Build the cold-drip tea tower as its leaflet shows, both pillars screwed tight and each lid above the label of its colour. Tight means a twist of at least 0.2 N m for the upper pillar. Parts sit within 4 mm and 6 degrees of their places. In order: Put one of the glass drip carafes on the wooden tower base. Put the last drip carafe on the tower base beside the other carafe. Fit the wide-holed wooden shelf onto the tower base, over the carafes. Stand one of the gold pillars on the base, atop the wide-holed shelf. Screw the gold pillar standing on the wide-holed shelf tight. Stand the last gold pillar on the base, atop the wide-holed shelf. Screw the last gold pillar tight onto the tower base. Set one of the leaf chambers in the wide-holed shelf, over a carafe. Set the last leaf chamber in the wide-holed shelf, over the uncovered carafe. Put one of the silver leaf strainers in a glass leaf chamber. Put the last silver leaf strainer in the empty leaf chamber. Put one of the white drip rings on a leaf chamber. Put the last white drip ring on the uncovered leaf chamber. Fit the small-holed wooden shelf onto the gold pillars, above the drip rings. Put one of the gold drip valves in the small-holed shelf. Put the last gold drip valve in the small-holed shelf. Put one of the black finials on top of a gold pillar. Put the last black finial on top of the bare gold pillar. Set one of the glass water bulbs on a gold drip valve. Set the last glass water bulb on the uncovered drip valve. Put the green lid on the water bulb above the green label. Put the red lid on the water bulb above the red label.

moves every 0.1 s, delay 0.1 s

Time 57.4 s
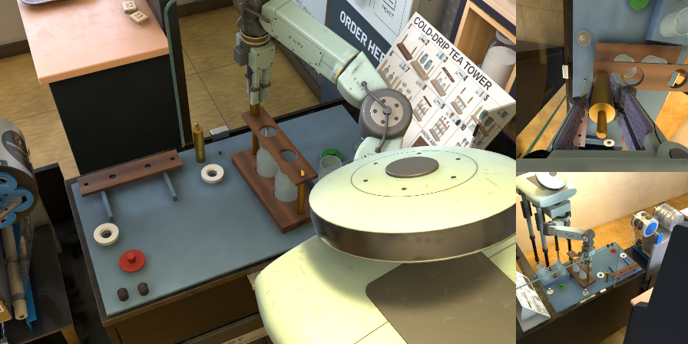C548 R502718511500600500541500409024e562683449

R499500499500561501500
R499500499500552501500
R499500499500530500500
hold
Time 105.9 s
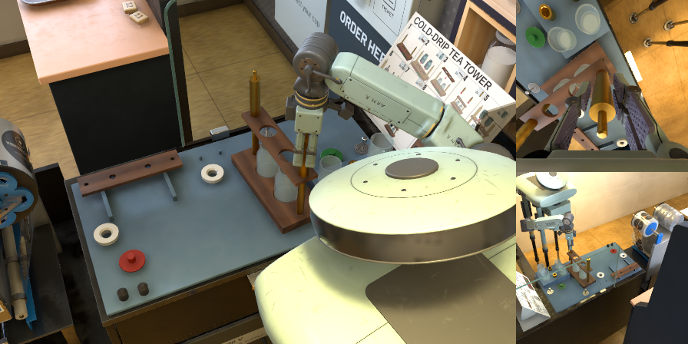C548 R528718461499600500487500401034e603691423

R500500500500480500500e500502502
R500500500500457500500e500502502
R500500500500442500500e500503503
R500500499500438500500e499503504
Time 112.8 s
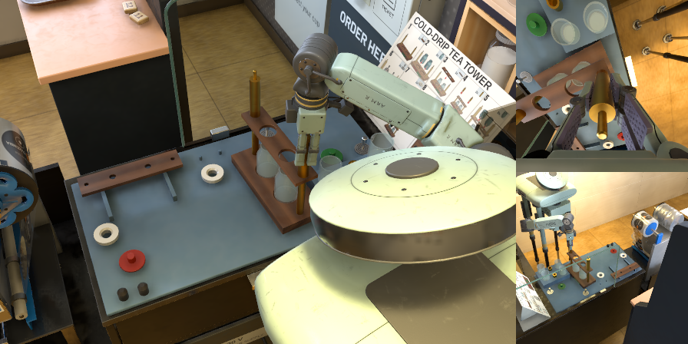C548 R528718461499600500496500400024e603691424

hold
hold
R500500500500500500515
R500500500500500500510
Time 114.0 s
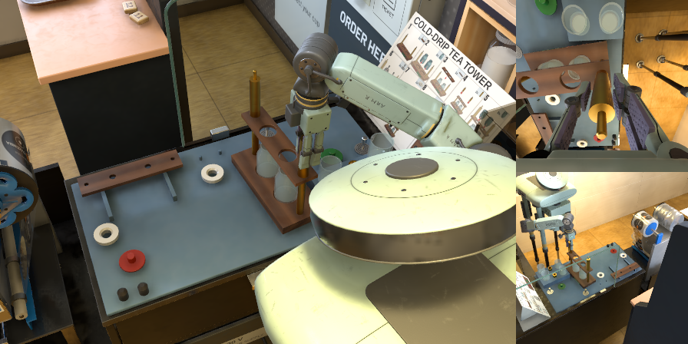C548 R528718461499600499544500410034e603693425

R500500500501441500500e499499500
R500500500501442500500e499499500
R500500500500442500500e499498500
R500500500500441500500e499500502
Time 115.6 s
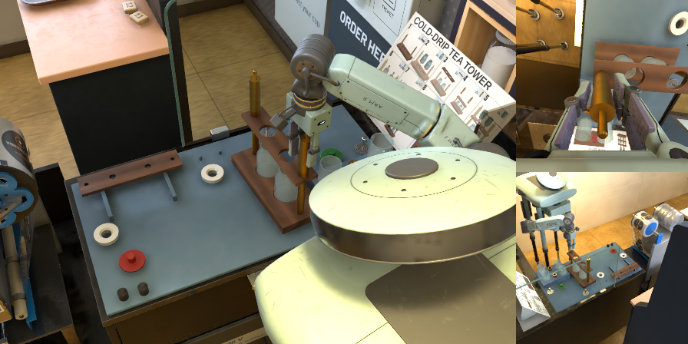C548 R528718461501600501438500578034e603693425

R500500500501441500500e501503501
R500500500501441500500e501502500
R500500500500450499500e500496496
R500500500500472499500
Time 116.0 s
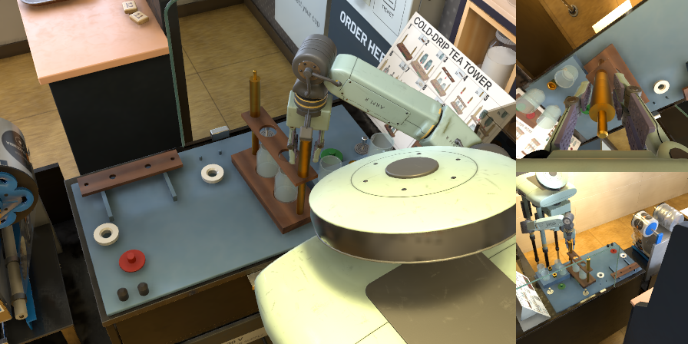C548 R528718461499600502400499505034e603693425

Re500497498
hold
hold
R500500500500500500479
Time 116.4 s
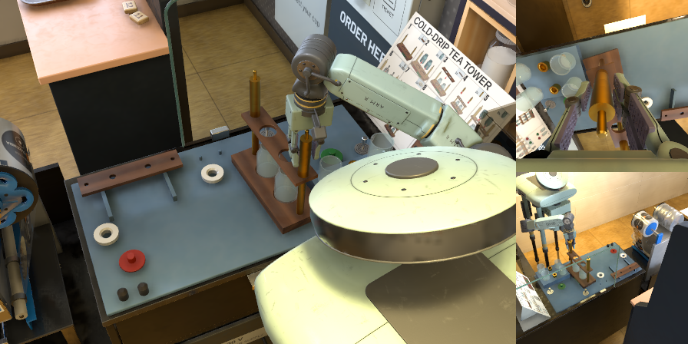C548 R528718461500600501402500481034e603692424

hold
hold
hold
hold
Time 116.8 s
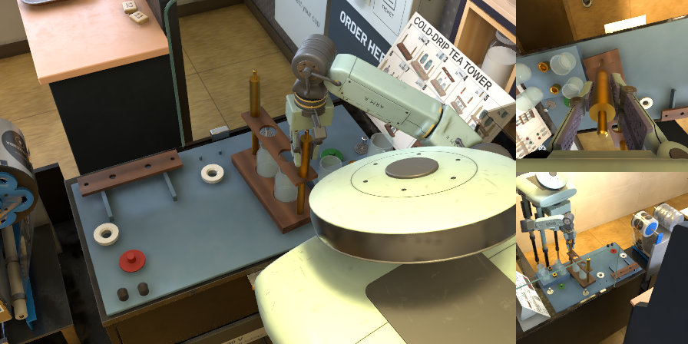C548 R528718461500600501402500481025e603692424

hold
hold
hold
R500500500500509500500e500500500
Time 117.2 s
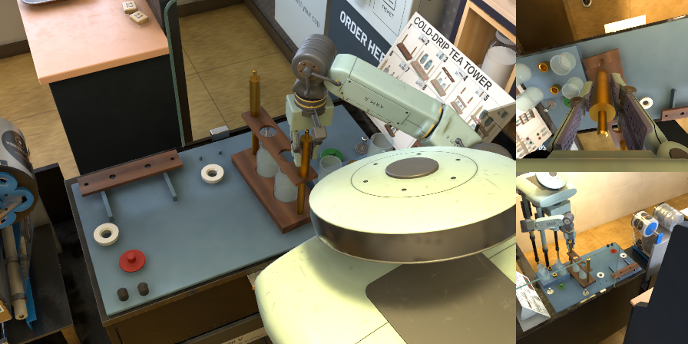C548 R528718461500600501402500481024e603692424

R500500500500529501500e500502501
R500500500500547501500e500499499
R500500500500555501500e500500500
R500500500500557501500e499502502
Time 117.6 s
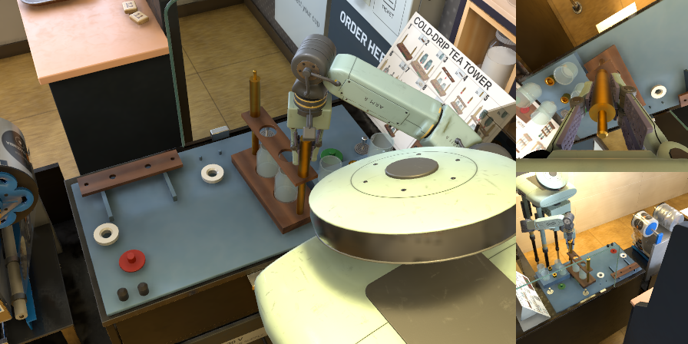C548 R528718461500600501401500517024e603691424

R500500500500556501500e499502502
R500500500500556501500e500501501
R500500500500558501500e500499500
R500500500500558501500e500501501
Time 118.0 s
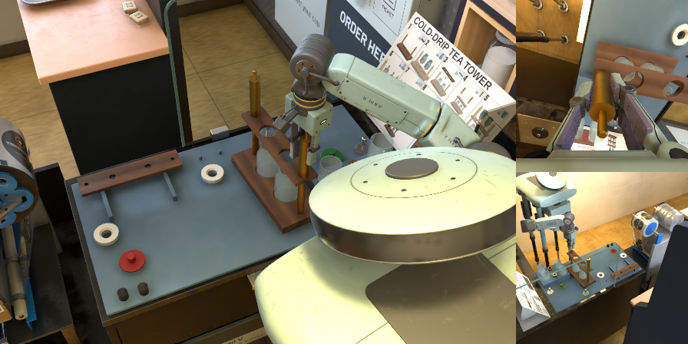C548 R528718461501600501444500583024e603691425

R500500500500558500500e500502502
R500500500500557500500e500501501
R500500500500557500500e500500500
R500500500500556500500e500499499
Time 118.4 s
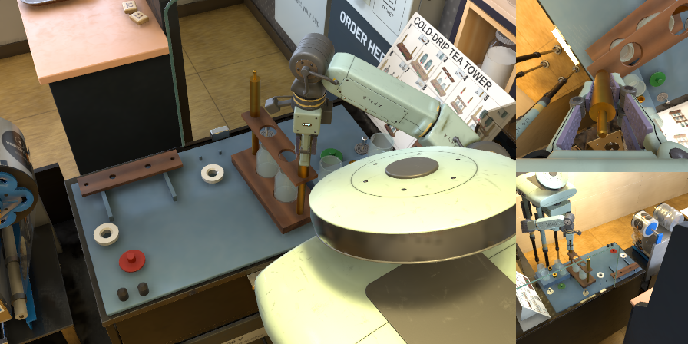C548 R528718461501600500523500597024e603692425

R500500500500556500500e500499499
R500500500500557500500e501501500
R500500500500558500500e501502501
R500500500500556500500e501502500
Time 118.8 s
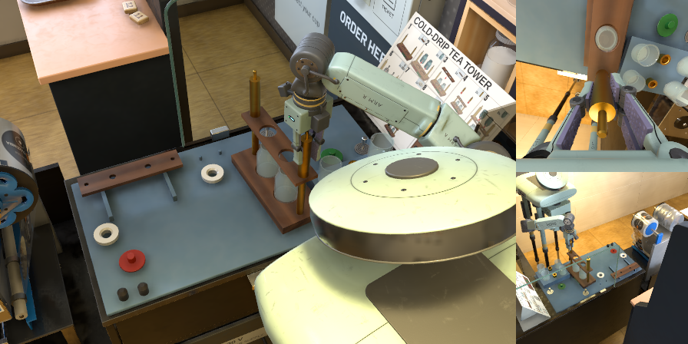C548 R528718461501600499587500550024e603691425

R500500500500557500500e501501499
R500500500500557501500e502500497
R500500500500557501500e502499497
R500500500500554501500e502500498
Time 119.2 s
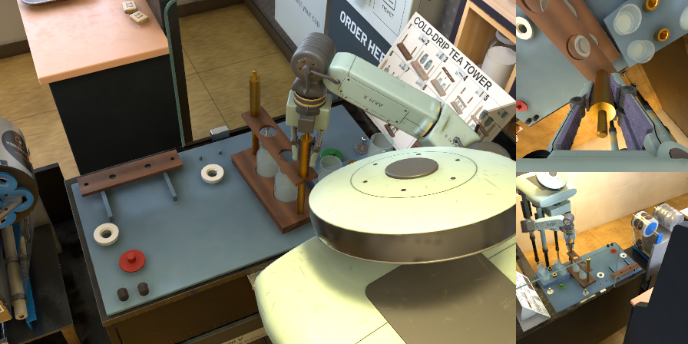C548 R528718461500600499596500471024e603692425

R500500500500549500500e501501499
R500500500500543501500e501502499
R500500500500537501500e501500498
R500500500500531500500e501499498
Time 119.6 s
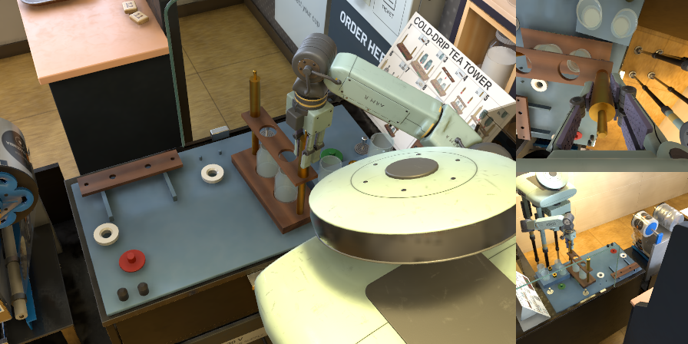C548 R528719461499600499555500416024e603692424

R500500500500526500500e501498498
R500500500500520500500e500499499
R500500500500515500500
R500500500500510500500
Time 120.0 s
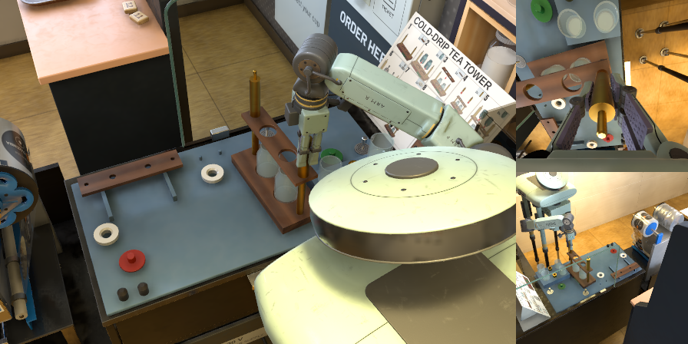C548 R528719461499600500520500402025e604691424

R500500500500506500500e500502502
Re500507506
hold
hold
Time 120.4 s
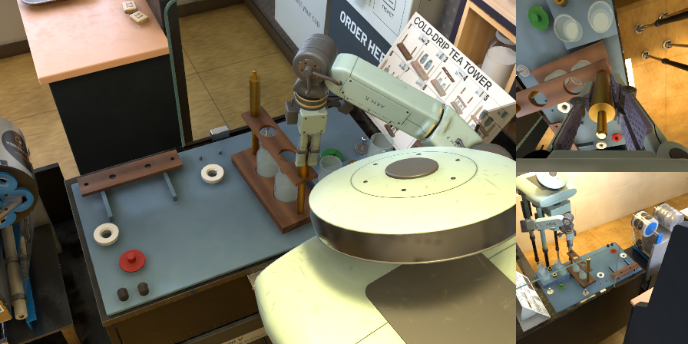C548 R528719461499600500512500401024e603692424

R500500500500502500540
R500500500500502500540
R500500500499501500540
R500500500499500500540
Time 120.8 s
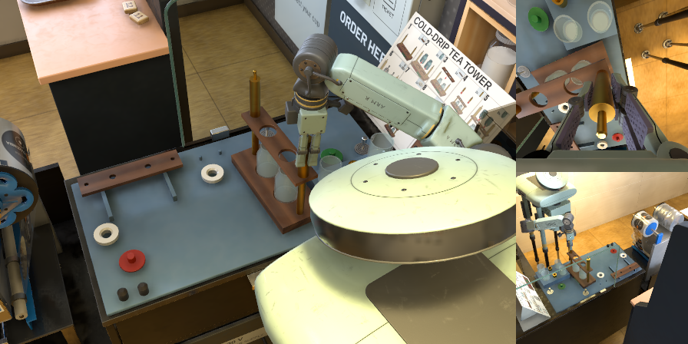C548 R528719461499600500511500401030e603692424

R500500500500500500540
hold
hold
hold
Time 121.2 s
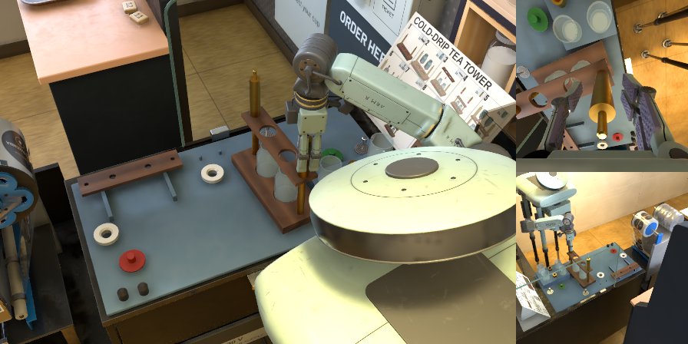C548 R528719461499600500511500401064e603692424

hold
hold
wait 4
R501500500e501494494
R506498500
